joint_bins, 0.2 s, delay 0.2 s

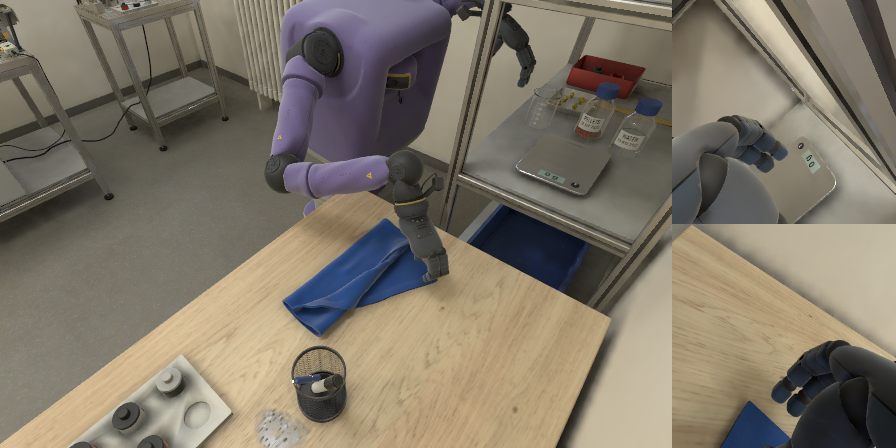R joints 42 52 -22 98 34 -86 45, 560 -452 943, -1 0 -100, 88 -47 -1, 37, tips 17 14 106, 26 67 107, 7 67 107. L joints 121 6 -83 94 77 -96 87, 469 -47 1176, 0 0 -100, -100 0 0, 83, tips 17 11 104, 26 -92 107, 7 -92 107. Torso joints 325. Camera 771 -931 1553, -49 52 -70, 74 67 -3

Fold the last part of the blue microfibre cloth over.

125 127 127 126 126 132 128 115 128 128 128 128 128 128 128 128 128 128 128 128 128 128 128 128 255 128 128 128 128 128 128 128 128 128 128
